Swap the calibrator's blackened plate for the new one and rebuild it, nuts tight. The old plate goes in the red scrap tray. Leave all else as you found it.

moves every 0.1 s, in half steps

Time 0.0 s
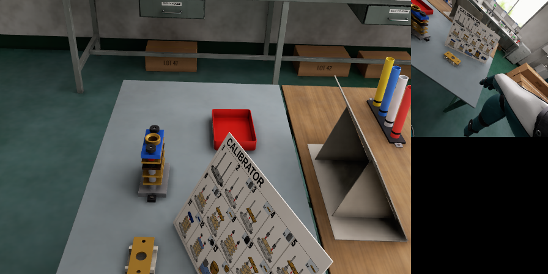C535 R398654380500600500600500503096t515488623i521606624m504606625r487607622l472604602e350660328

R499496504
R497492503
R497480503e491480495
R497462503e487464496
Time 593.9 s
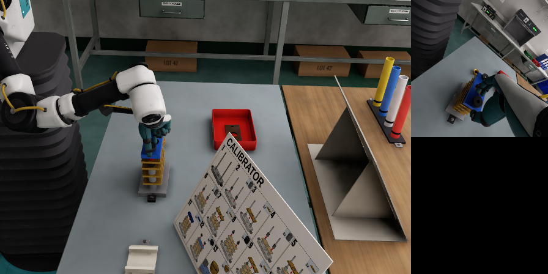C535 R469679492500600500499500600041t515519624i524575625m506575625r490540566l479539559e396648481

hold
R499496503
Rt500505500i500495500m500495500
hold
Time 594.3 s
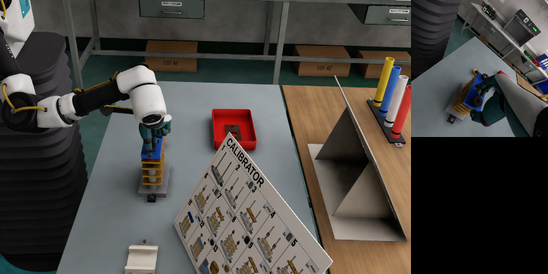C535 R469679492500600500499500600037t515521624i524573625m506572625r490540566l479539559e397648481

R496496502i500495500m500495500
Rt500504500i500495500m500495500
Rt500504500i500495500m500495500
Rt500504500i500495500m500495500
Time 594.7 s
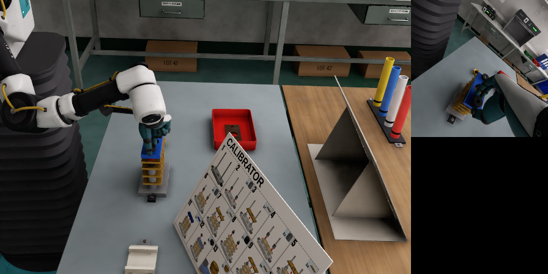C535 R469679492500600500499500600026t515526624i524566625m506566625r490540566l479539559e396648481

Rt500504500i500495500m500495500
Rt500504500i500495500m500501500
Rt500504499i500497499m500498499
Rt501515496i499493498m500492497r500501498l500501498
Rt502520494i498490497m500489496r500500497l501500497
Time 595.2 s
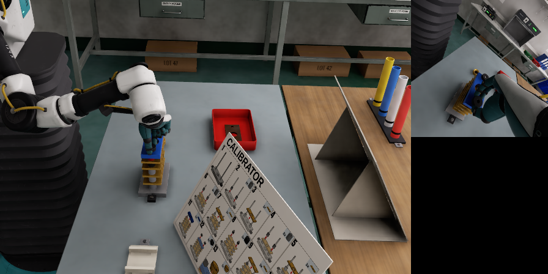C535 R469679492500600500499500600021t515528624i524564626m506565625r490540565l479539559e396648481

Ri498490497r500500497l501501497
Rt501519494i498489497m500489496r500500497l501501497
Rr500500497
R498496501500502500500r500500497l500500498
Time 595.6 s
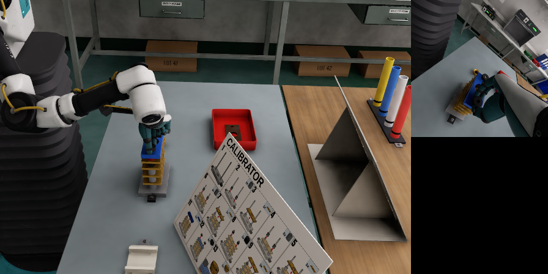C535 R469679492500600500499500600020t515529624i524563626m507565625r490540561l479540555e396648481

R498496501500506500500m499489496r500500497l500500498
R498496501500514500500
R498496501500524500500r500501497l500501498
R498496501500532500500
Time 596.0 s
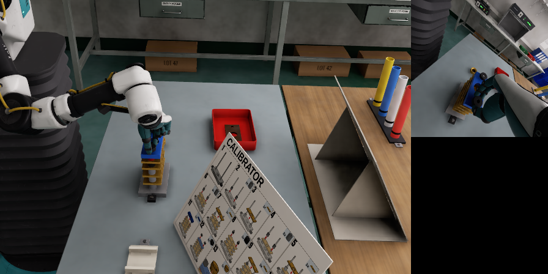C535 R469679492500600501511499599020t514529624i524563626m506565625r490541558l479541553e394647479

R498498501500538500500t503521493i498489496m500488495l500501498
R498498501499542498500t503523492i498487496m500487495r500501499
R498498501499542498500t504526491i498486495m500486494l500501499
R498498501500542500500t504527490m499485494r500502499
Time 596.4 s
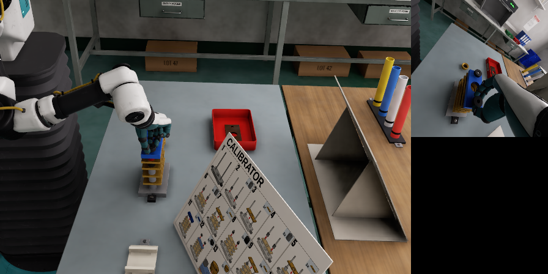C535 R469679492500600501537499593019t514529624i524563626m507565625r490542556l478542551e386646473

R500498500500542500500
R500496500498542501500
R500496500498542501500
R500498500500542500500
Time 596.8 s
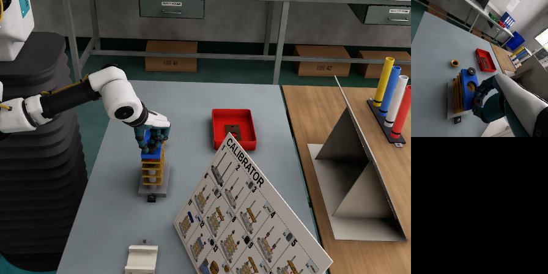C535 R469679492499600500561500579019t514530624i524563626m506564625r490543556l478542551e378643468

R500498500499542498500
R498498501499542498500
R500496500500542500500
R500498500500542500500
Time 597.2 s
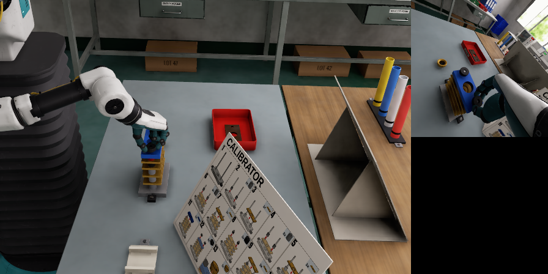C535 R469679492500600501581500559019t515530624i524563626m506564625r490543556l478542551e372641465

R500498500498542501500
R498498501498542501500
R500498500500542500500
R500498500500542500500
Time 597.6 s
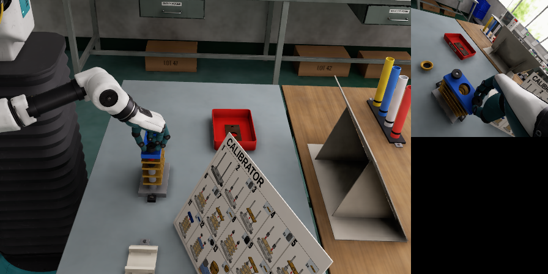C535 R469679492500600501594500534019t515530624i524563626m506564625r490543556l478542551e369643465

R500496500498542501500
R498498501498542501500
R498498501498542501500t504526490i497485494r499500500
R497498499500542500500
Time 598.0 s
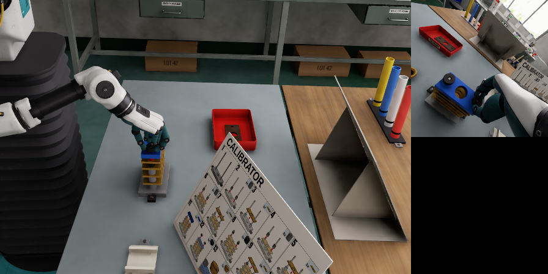C535 R469679492500600501599500510019t515530624i524563626m506564625r490543556l478542551e368650471

R497498499498542501500
R498498501498542501500
R498498501498540501500
R498498501498540501500
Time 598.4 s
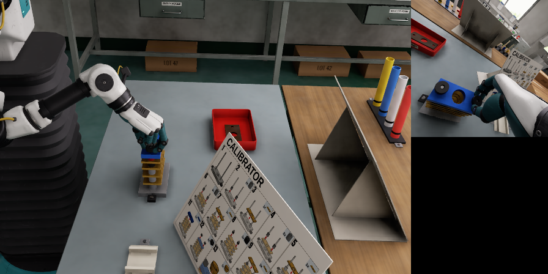C535 R469679492500600501598500479018t517530624i524564625m506563625r490543556l478542551e371660481

R498498501498542501500
R498498501500542500500
R498498501500542500500t500526490m500487494
R498498501498540501500
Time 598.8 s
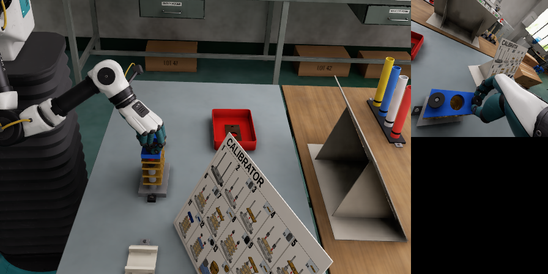C535 R469679492501600501588500452018t517530624i524563625m506563625r490543556l478542551e375668495

R498498501498540501500
R498498501498542501500
R498498501500542500500
R498498501500540500500
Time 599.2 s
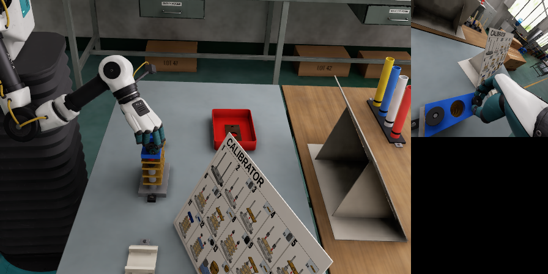C535 R469679492500600500573500432019t516529624i524563625m506563625r490543556l478542551e381672507

R496498500500540500500
R496498500498542501500
R497498499498542501500
R497498499498542501500
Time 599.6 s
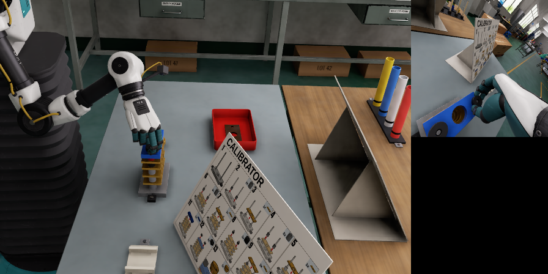C535 R469679492500600500549500413019t516529624i524563625m506563625r490543556l478542551e387673516

R496498500500542500500
R496498500500540500500
R496498500500536500500
R496496500498528501500
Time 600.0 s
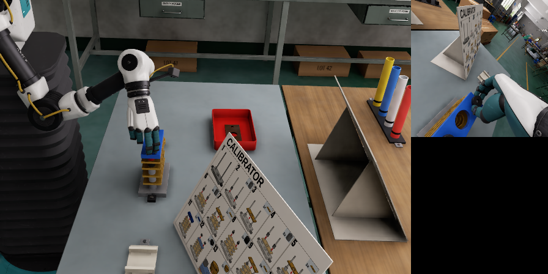C535 R469680492501600500527500404019t516529624i524563625m506563625r490543556l478542551e392672521

R496496500498520501500
R497498499500512500500
hold
hold
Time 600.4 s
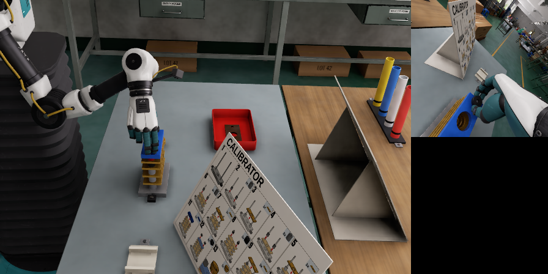C535 R469679492501600500518500402019t516529624i524563625m506563625r490543556l478542551e394671523

hold
R496496500500492500500t500514496i499493498m500494498
R496496500500482500500t500501500i500500501m500499500
R496498502500466500500t500498500i500502500m500502500
R496498502500450500500t499496500i500504500m500504500
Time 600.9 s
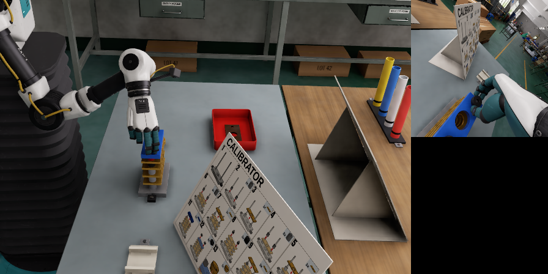C535 R468679492500600500528500404022t518527625i525564626m506563625r490543556l478542551e392672521

R499498503500438500500t498491500i500510500m500511500r500499502l500499501
R499496503500430500500t498490500i499512500m500512500r501497503l501497503
R499496503500426500500t499494500i499507500m500508500r500498506l500499504
R499496503499426498500r500499504l500499503
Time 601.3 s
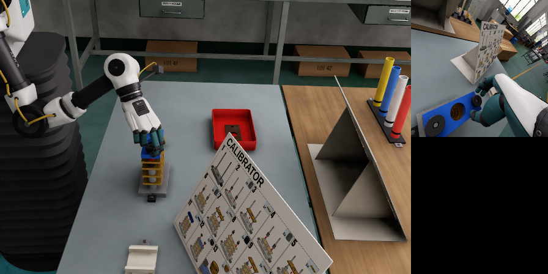C535 R468680492499600500561500421041t515518625i524575626m506574625r490541558l478540553e384673511

R499496503501426497500t500501500l500501504
R499496503502426499500r500500502l501499504
R499496503502426499500r500500502l501499504
R499496503502426499500r500500502
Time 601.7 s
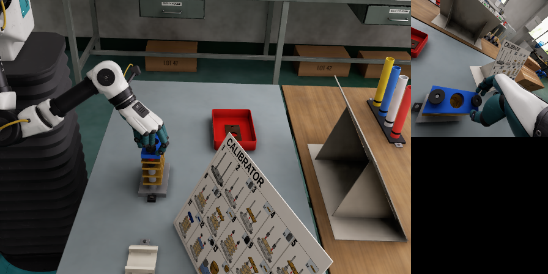C535 R468680492500600499594500466042t515518624i524575626m506576625r490540563l479539558e374666490

R499496503502428499500r500500502
R499496503502426499500r500500502
R500496504502426499500r500500502
R500496504502426499500
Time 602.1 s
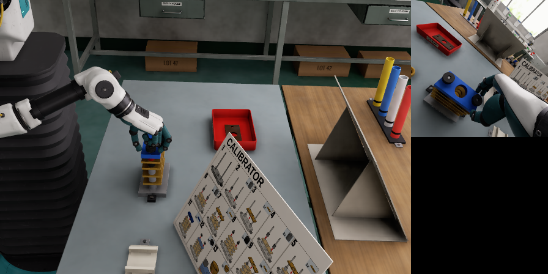C535 R468680492500600499599500514042t515519624i524575626m506576625r490540565l479539559e368650470

R502496504502428499500
R501496502502428499500
R503494501502428499500
R503496501502426499500
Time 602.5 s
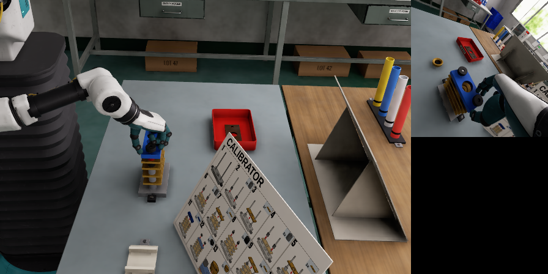C535 R468680492500600500581500559042t515519624i524575626m506576625r490540566l479539559e371641465

R502496504500426500500
R500496504500426500500
R500496504500426500500
R499496503500428500500
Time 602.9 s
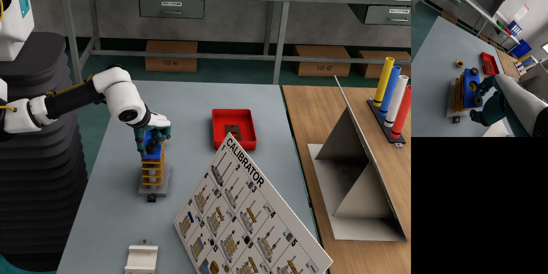C535 R469680492500600500543500591042t515519624i524575626m506576625r490540566l479539559e383645471

R499496503500434500500
R499496503500444500500
R498496501498460501500
R498496501498472501500
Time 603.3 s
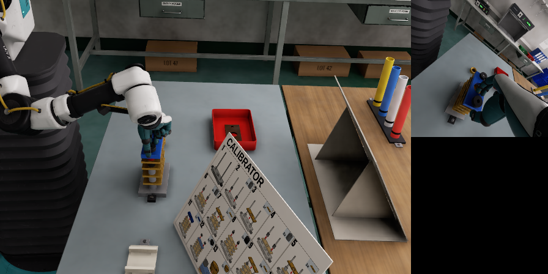C535 R469680492500600501505499600042t515519624i524575626m506576625r490540566l479539559e394648480

hold
hold
R496496502500500500500
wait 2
Rt500505500i500495500m500495500
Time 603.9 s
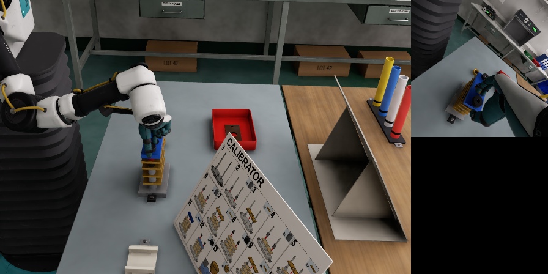C535 R469679492500600500499500600042t515519624i524575626m506576625r490540566l479539559e396648481

hold
Rt500505500i500494500m500495500
Rt500504500i500494500m500495500
Rt499504500i500494500m500495500
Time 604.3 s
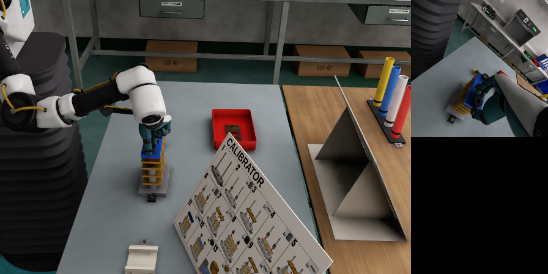C535 R469679492500600500499500600030t516524625i524569626m506570625r490540566l479539559e396648481

Rt499504500i500494500m500495500
Rt500505500i500494500m500495500
Rt500505500i500499500m500495500
Rt500505499i499496499m500498499
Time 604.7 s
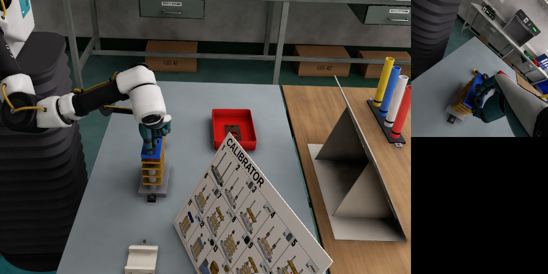C535 R469679492500600500499500600022t515527625i524564626m506565626r490540566l479539559e396648481

Rt501515495i499491497m500494497r500500498l500500498
Rt502521493i498488496m500491496r500500497
Rl501500497
Ri498488496m500490496r500500497
Rr500500497l501501497
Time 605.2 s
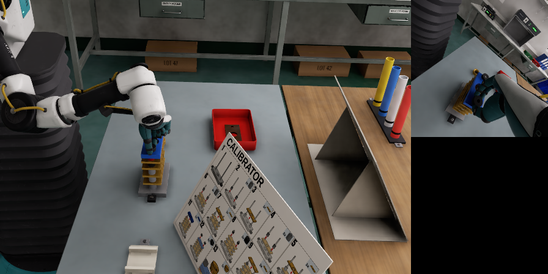C535 R469679492500600500499500600019t515530624i524563626m506565625r490540563l479539557e396648481

R498496501500502500500
R498496501500506500500r500500497l500500498
R498496501500514500500l500500498
R496496502500524500500r500501497l500500498
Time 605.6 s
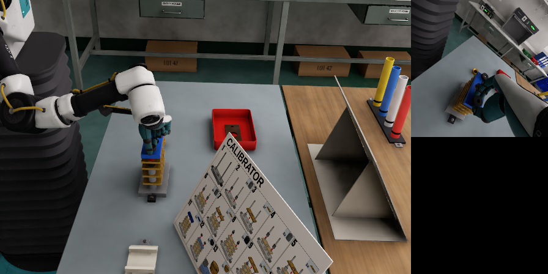C535 R469680492500600501504499600019t514529624i524563625m506565625r490540559l479540554e395648480

R498496501500532500500
R499496503498538501500r500501498l500501498
R499496503498540501500t504522493i497487496m499489496r500501498
R498496501499542498500t504525491i497486495m499487495
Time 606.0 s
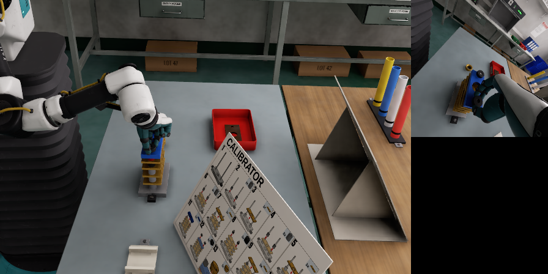C535 R469680492499600500527500596019t514529624i524563625m506564625r490541557l479541551e389647475

R498496501499542498500t503520494i498489497m500490497r500501499l500501499
R498496501499542498500t503521493i498488496m500490496r499502499
R498496501500542500500t503523492i498486496m500488495
R498498501500542500500t503520494i498488497m500490496
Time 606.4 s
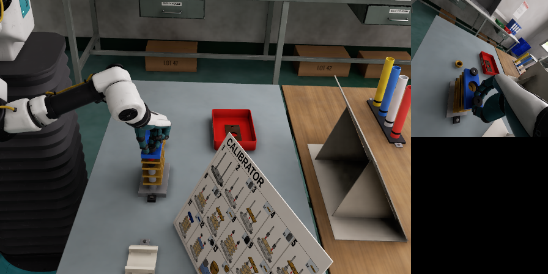C535 R469679492500600500553500585019t515530624i524563626m506564625r490543556l478542551e380644469

R498498501500542500500t503522492i497487495m500489495
R498496501500540500500t504525491i497486495m499488495
R498496501500542500500t504528489i497484494m499486494
R498496501499542498500
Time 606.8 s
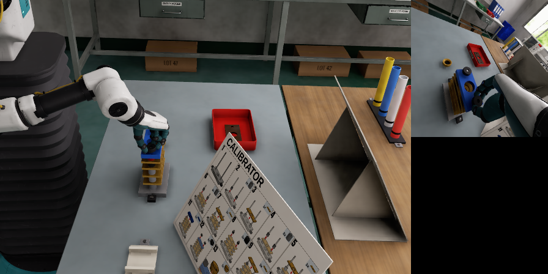C535 R469679492499600501574500567019t515530624i525563626m506564625r490543555l478542550e374641466

R498498501499542498500
R498496501500540500500
R498496501500540500500
R498496501498542501500
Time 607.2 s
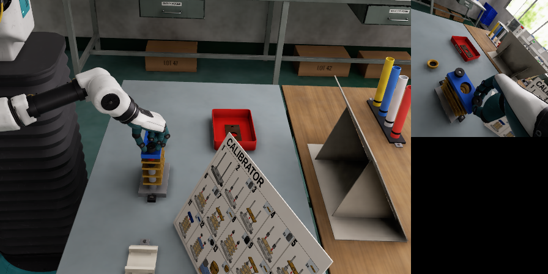C535 R469679492500600501590500544018t515530624i525563626m506564625r490543555l478542550e369641465

R498496501498542501500
R498498501500542500500
R498498501500542500500
R498496501498540501500
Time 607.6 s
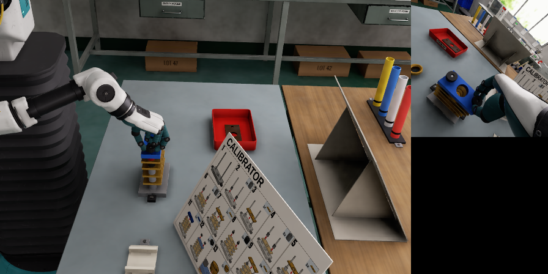C535 R469679492500600501599499517018t516530624i525563626m506564625r490543555l478542550e368648469

R498496501498540501500
R498498501498540501500
R498496501500542500500
R498496501500542500500
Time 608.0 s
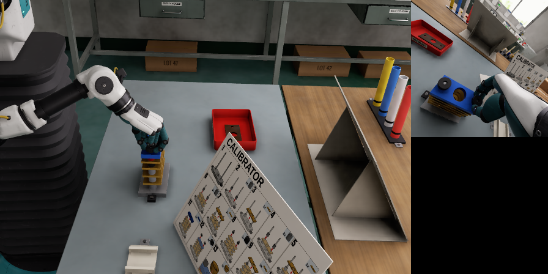C535 R469680492500600501600500493018t516530624i525563626m506564625r490543555l478542550e370658478

R498496501498542501500
R498498501498542501500
R498498501498542501500
R498496501498542501500
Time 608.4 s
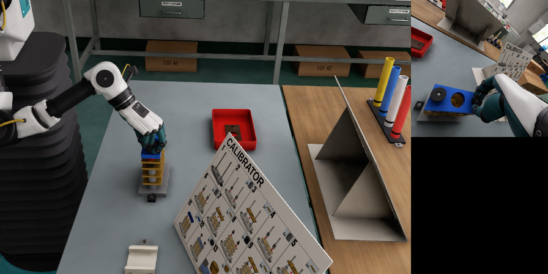C535 R469680492501600501592500462018t516530624i525563626m506563625r490543555l478542550e374667491

R498498501498540501500
R498498501500540500500t501527490
R498498501500542500500
R498498501498542501500
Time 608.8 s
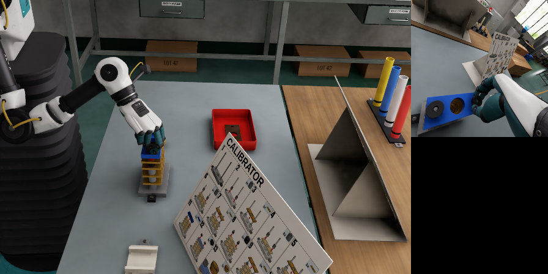C535 R469680492501600501578500438018t516530624i525563626m506563625r490543555l478542550e379672504

R498498501498540501500
R498498501500540500500
R498498501500542500500
R498498501500542500500
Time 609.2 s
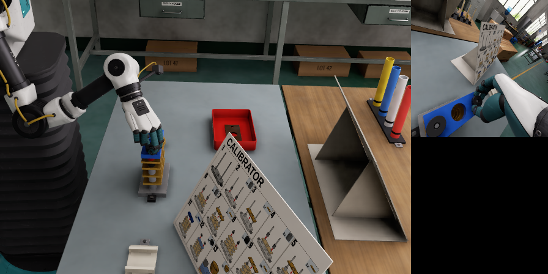C535 R469680492501600501561500421018t516529624i525563626m506563625r490543555l478542550e385673514

R498498501498542501500
R497498499498540501500
R497498499500540500500
R497498499500536500500t502528489m500489495
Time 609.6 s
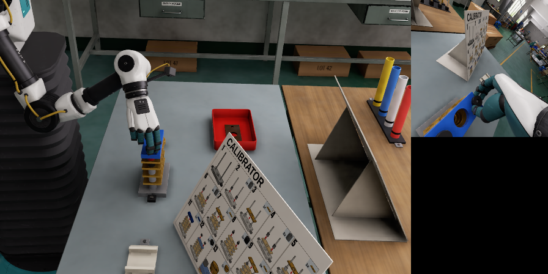C535 R469680492501600500537500407018t516529624i525562626m506563625r490543555l478542550e391672520

R498498501500528500500
R498498501500520500500
R498498501500512500500
hold
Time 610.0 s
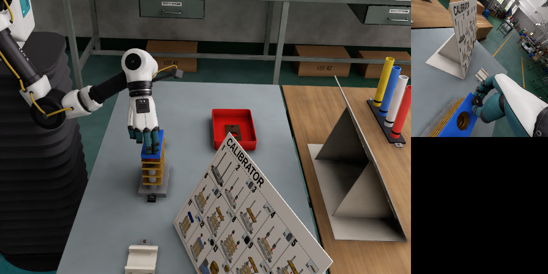C535 R469680492501600500518500402018t515529624i525562625m506563625r490543555l478542550e394671523

hold
R496498500500492500500t502522493i497489496m500491496
R496498500500482500500t501507498i499496499m500497499
R496498502500466500500t500499500i500501500m500501500
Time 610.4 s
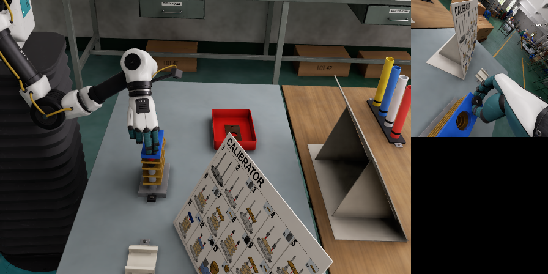C535 R469680492501600500522500402019t516528624i525563626m507563625r490543555l478542550e393671522

R498498501500452500500t499497500i500503500m500503500
R498498501500436500500t498496500i500505500m500505500
R498498501500430500500t499489499i500513499m500513500r500498504l500499504
R497496504500426500500t499490499i499510499m500509500l500499503
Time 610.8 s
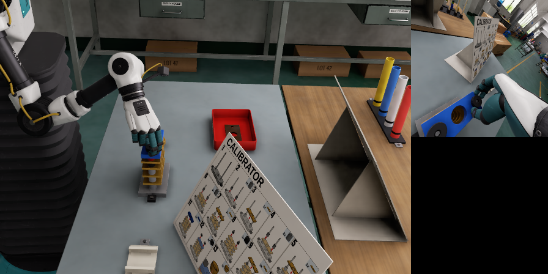C535 R469680492500600500556500417031t515523624i525569626m507569625r490543556l478541551e386673514

R499496503500426500500t500495500i499506500r500498507l501498506
R500496504501426497500r500500504l500500503
R499496503501426497500r500500502l500501503
R497496504502426499500t500501500r500500502l500500502
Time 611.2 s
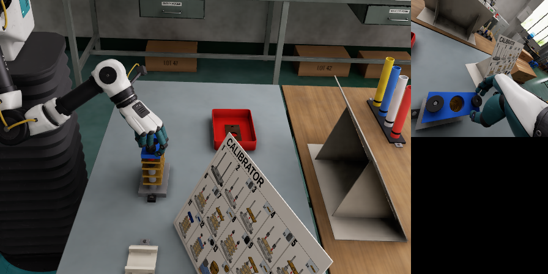C535 R469680492500600500589500454043t515517624i524575625m507575625r490541562l478541556e376669496

R497494504502426499500t500501500
R500494504502426499500r500500502
R500496504502426499500r500500502l500500501
R500496504502426499500
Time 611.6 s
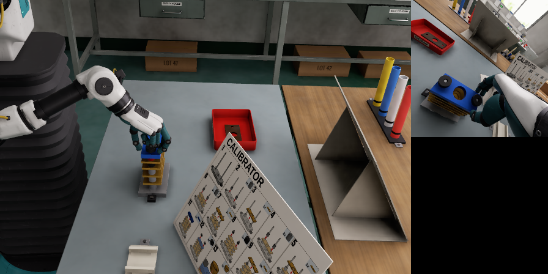C535 R468680492500600499600500502042t515518624i524575626m507575625r490541565l478540558e369654474

R500496504502426499500l501500501
R502496504502426499500
R502496504502426499500l501499501
R502496504502426499500
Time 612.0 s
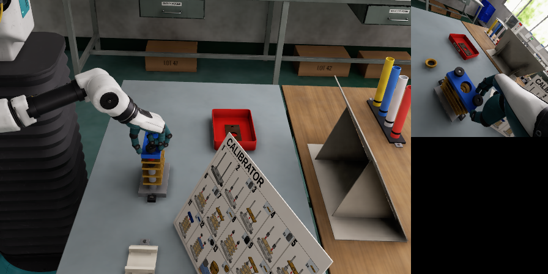C535 R468680492500600500587500549042t515518624i524575626m507575625r490541566l479540559e370642465

R502494504502426499500
R501496502500426500500
R501496502500428500500
R499496503500428500500
